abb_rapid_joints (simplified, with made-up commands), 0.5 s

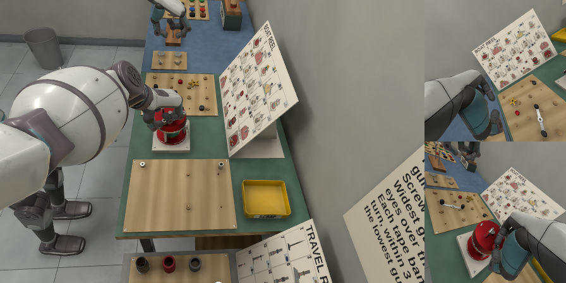R joints 92 43 -113 115 36 -45 65, 592 -47 107, 1 0 -100, 84 55 1, 4, tips 24 40 134, 27 74 136, 8 54 93. L joints 60 68 -65 121 42 -65 58, 606 304 189, 0 0 -100, -100 0 0, 13, tips 24 -35 134, 26 -81 135, 9 -54 93. Torso joints 559. Base. Camera 643 -603 728, 11 62 -78, 99 -7 8
T_ROB_R: MoveAbsJ [92.3,43.0,-113.1,115.4,35.8,-45.1,64.8], v10, fine, tool0;
T_ROB_R: g_MoveTo 3.6;
T_ROB_R: Set_thumb [23.8,39.8,133.6];
T_ROB_R: Set_index [26.7,73.5,135.7];
T_ROB_R: Set_middle [8.1,54.0,92.9];
T_ROB_L: MoveAbsJ [59.7,68.1,-64.7,121.0,41.6,-64.5,57.9], v10, fine, tool0;
T_ROB_L: g_MoveTo 12.9;
T_ROB_L: Set_thumb [23.8,-34.6,133.5];
T_ROB_L: Set_index [26.0,-81.5,135.4];
T_ROB_L: Set_middle [8.8,-54.3,92.6];
Set_torso [558.9];
Set_base [0.0,0.0,0.0];

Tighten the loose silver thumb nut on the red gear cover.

T_ROB_R: MoveAbsJ [88.5,41.5,-109.0,117.0,31.5,-58.5,79.6], v40, fine, tool0;
T_ROB_R: g_MoveTo 0.0;
T_ROB_R: Set_thumb [26.1,57.8,125.4];
T_ROB_R: Set_index [29.6,59.9,127.5];
T_ROB_R: Set_middle [8.8,54.1,85.8];
T_ROB_L: MoveAbsJ [59.6,68.1,-64.7,120.9,41.7,-64.4,57.8], v10, fine, tool0;
T_ROB_L: g_MoveTo 13.3;
T_ROB_L: Set_thumb [23.6,-33.9,133.4];
T_ROB_L: Set_index [25.5,-82.0,135.2];
T_ROB_L: Set_middle [8.8,-54.3,91.8];
